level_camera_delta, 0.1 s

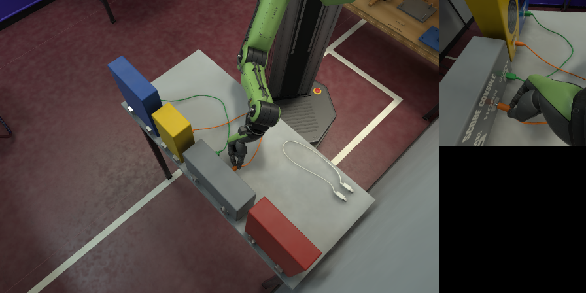R 28 977 406, -2 73 -68, -59 54 60, 0, tips 14 40 125, 16 58 125, 7 44 70, -10 40 62. Camera 1029, -3 90 44, 100 3 0

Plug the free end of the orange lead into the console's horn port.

R491501492499500501501t502508497i502491497m500500499r500501499
